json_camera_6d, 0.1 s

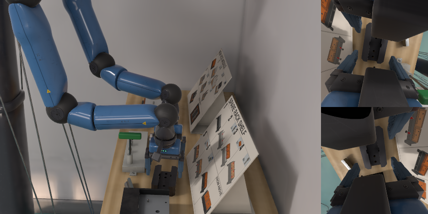R 13 211 1413, -1 83 55, 99 7 -9, 94. L 20 179 1484, -7 100 7, -99 -7 8, 94. Base. Camera 1700, 4 -91 -40
{"right": {"position": [0.013, 0.211, 1.413], "rotation": [0.113, -0.549, 0.828, 0.994, 0.074, -0.086], "gripper": 0.094}, "left": {"position": [0.020, 0.179, 1.484], "rotation": [-0.082, 0.063, -0.995, -0.994, -0.073, 0.078], "gripper": 0.094}, "base": [0.000, 0.000, 0.000]}

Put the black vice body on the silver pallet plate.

{"right": {"position": [0.011, 0.223, 1.417], "rotation": [0.113, -0.549, 0.828, 0.994, 0.074, -0.086], "gripper": 0.094}, "left": {"position": [0.021, 0.191, 1.488], "rotation": [-0.091, 0.062, -0.994, -0.993, -0.077, 0.086], "gripper": 0.094}, "base": [0.000, 0.000, 0.000]}
